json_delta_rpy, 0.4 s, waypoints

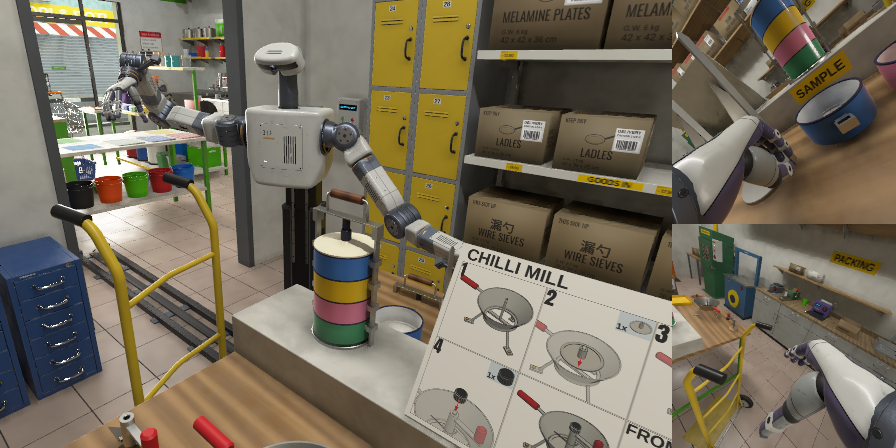R 384 -384 482, 20 36 -91, 98 -4 20, 96, tips 15 -12 123, 21 106 124, 4 106 125, -13 107 122, -28 104 102. L 555 607 28, 49 -17 -85, -81 27 -52, 6, tips 15 -36 124, 21 -57 126, 4 -57 124, -13 -58 122, -27 -60 109. Base. Camera 1512 574 638, -91 -24 -34, -27 96 2

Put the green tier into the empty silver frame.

{"right": {"position": {"x": -0.1, "y": -0.1, "z": -0.3}}, "left": {"position": {"x": 39.4, "y": -20.1, "z": 0.1}, "rotation": {"roll": 0.1, "pitch": -0.1, "yaw": 0.0}, "grip": 0.07, "thumb": {"thumb_x": -0.1, "thumb_y": -0.5, "thumb_z": -0.5}, "index": {"index_x": 0.2, "index_y": -0.1, "index_z": -0.6}, "middle": {"middle_x": 0.1, "middle_y": -0.9, "middle_z": 0.6}, "ring": {"ring_x": 0.0, "ring_y": 0.1, "ring_z": 0.0}, "little": {"little_x": 0.1, "little_y": 0.0, "little_z": 0.0}}, "base": {"forward": 0.0, "left": -0.1, "turn_left": 0.0}}
